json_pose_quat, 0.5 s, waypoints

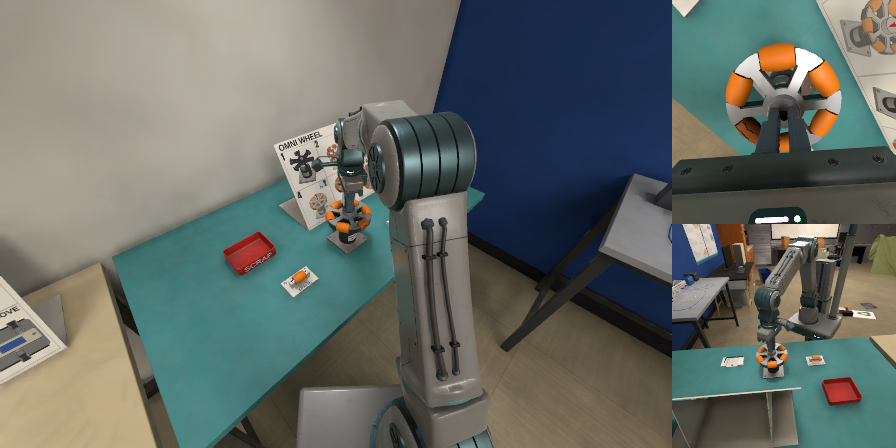R 596 90 144, 1 -1 -100, 99 16 1, 9. Base. Head -2 43. Camera 6 147 622, 73 -2 -68, -3 -100 0
{"arm": {"position": [0.596, 0.090, 0.144], "rotation": [0.007, 0.648, 0.761, 0.002], "gripper": 0.009}, "base": [0.000, 0.000, 0.000], "head": [-0.033, 0.750]}

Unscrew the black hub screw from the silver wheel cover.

{"arm": {"position": [0.596, 0.091, 0.144], "rotation": [0.004, 0.121, 0.993, 0.000], "gripper": 0.000}, "head": [-0.035, 0.750]}
